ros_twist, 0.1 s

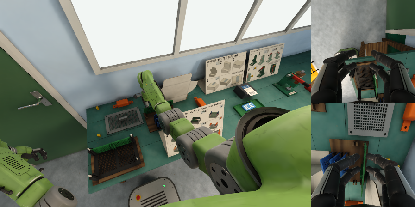R 629 -156 940, -1 0 -100, 100 8 -1, 13, tips 19 -15 147, 18 15 146, -18 15 146, -18 -15 146. L 406 454 1032, 0 0 -100, 98 -19 0, 34, tips 19 25 147, 18 -25 147, -18 -25 147, -18 25 147. Base. Head -20 53. Camera 104 -24 1677, 56 -20 -80, -34 -94 0

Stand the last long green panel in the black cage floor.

right_twist: {linear: {x: 0.008, y: -0.015, z: -0.034}, angular: {x: -0.01, y: 0.00, z: -0.16}}
right_gripper: {position: 0.013}
right_thumb: {thumb_x: 0.000, thumb_y: 0.000, thumb_z: 0.000}
right_index: {index_x: 0.000, index_y: 0.000, index_z: 0.000}
right_middle: {middle_x: 0.000, middle_y: 0.000, middle_z: 0.000}
right_ring: {ring_x: 0.000, ring_y: 0.000, ring_z: 0.000}
left_twist: {linear: {x: 0.000, y: -0.003, z: 0.002}, angular: {x: 0.00, y: 0.00, z: 0.00}}
left_gripper: {position: 0.034}
left_thumb: {thumb_x: 0.000, thumb_y: 0.000, thumb_z: 0.000}
left_index: {index_x: 0.000, index_y: 0.000, index_z: 0.000}
left_middle: {middle_x: 0.000, middle_y: 0.000, middle_z: 0.000}
left_ring: {ring_x: 0.000, ring_y: 0.000, ring_z: 0.000}
cmd_vel: {linear: {x: 0.000, y: 0.000}, angular: {z: 0.00}}
head: {pan: 0.00, tilt: 0.00}
